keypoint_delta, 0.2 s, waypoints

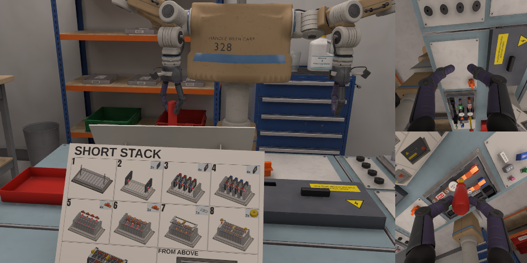R -83 317 1178, 0 100 0, -71 1 71, 23, tips 0 -21 145, 0 19 146. L 460 311 1153, 0 100 0, -13 0 -99, 24, tips 0 20 146, 0 -20 146. Base. Camera 537, 0 32 95, 100 -1 0

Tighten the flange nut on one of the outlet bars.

R501500499476500506521500499t500517494i500475489 L500500500500500496501500504t500500500i500500500 B500500500
